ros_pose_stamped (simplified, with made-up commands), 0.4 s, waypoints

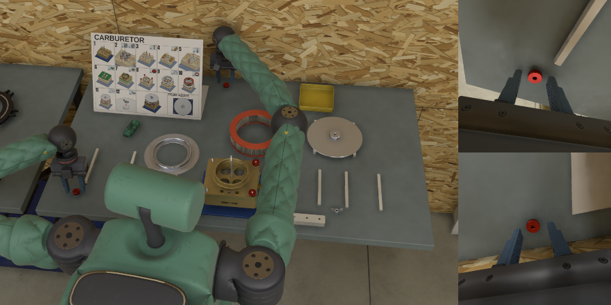R 1025 56 34, 0 0 -100, -10 100 0, 42. L 410 445 23, -22 -5 -97, 24 -97 0, 42. Base. Camera -575 -334 1512, 63 15 -76, 21 -98 -2
right_pose: {position: {x: 1.0250, y: 0.0564, z: 0.0343}, orientation: {x: -0.049, y: 0.999, z: 0.002, w: 0.000}}
right_gripper: {position: 0.0423}
left_pose: {position: {x: 0.4101, y: 0.4448, z: 0.0232}, orientation: {x: 0.986, y: 0.119, z: -0.113, w: 0.013}}
left_gripper: {position: 0.0422}
base: {forward: 0.0000, left: 0.0000, turn_left: 0.000}

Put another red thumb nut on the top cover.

right_pose: {position: {x: 1.0249, y: 0.0562, z: 0.0345}, orientation: {x: -0.046, y: 0.999, z: 0.000, w: 0.001}}
left_pose: {position: {x: 0.4107, y: 0.4456, z: 0.0169}, orientation: {x: 0.987, y: 0.115, z: -0.112, w: 0.014}}
